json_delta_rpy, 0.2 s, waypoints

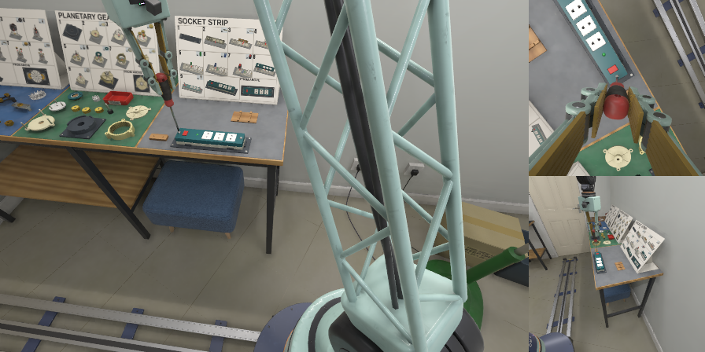R 771 255 222, 0 0 -100, -43 90 0, 31. Base. Camera 53 186 590, 61 -20 -77, -32 -95 0

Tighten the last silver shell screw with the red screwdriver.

{"arm": {"position": {"x": 0.3, "y": -0.1, "z": 0.2}, "rotation": {"roll": 0.0, "pitch": 0.0, "yaw": 21.5}, "grip": 0.12}, "base": {"forward": 0.1, "left": 0.1, "turn_left": 0.0}}
